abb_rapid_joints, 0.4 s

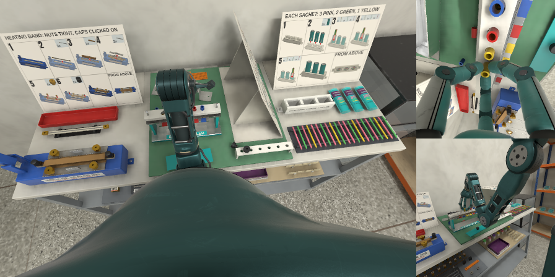R joints -6 26 131 -11 -110 -156, 501 45 148, 18 17 -97, -92 37 -10, 11, tips 0 -13 152, 12 7 152, -12 7 152. Torso joints 595. Base. Head -7 62. Camera 94 -8 670, 47 -6 -88, -12 -99 0
MoveAbsJ [-5.6,25.9,130.8,-10.8,-109.8,-156.4], vmax, fine, tool0;
g_MoveTo 10.8;
Set_thumb [0.0,-13.1,151.8];
Set_index [11.9,6.9,152.4];
Set_middle [-12.4,7.1,151.9];
Set_torso [594.6];
Set_base [0.0,0.0,0.0];
Set_head [-7.0,62.0];

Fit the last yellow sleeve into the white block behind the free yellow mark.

MoveAbsJ [-5.6,26.8,130.8,-10.9,-110.7,-156.6], vmax, fine, tool0;
g_MoveTo 17.6;
Set_thumb [0.0,-17.3,151.7];
Set_index [14.4,8.1,151.9];
Set_middle [-14.8,8.4,151.5];
